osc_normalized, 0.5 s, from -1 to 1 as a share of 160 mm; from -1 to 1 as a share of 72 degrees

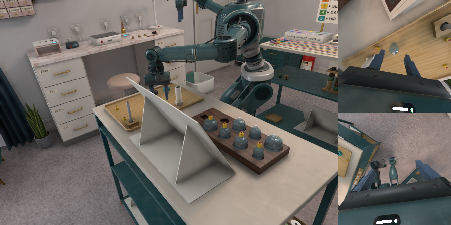R 389 -235 337, 0 0 -100, 0 -100 0, 110. L 424 459 88, -1 0 -100, 100 5 -1, 54. Base. Camera 185 1397 558, 18 -85 -50, -98 -16 -9

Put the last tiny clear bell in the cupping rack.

[0.000, 0.000, 0.000, 0.000, 0.000, 0.000, -1.00, 0.002, -0.008, -0.115, 0.000, 0.000, 0.000, 0.02, 0.000, 0.000, 0.000]
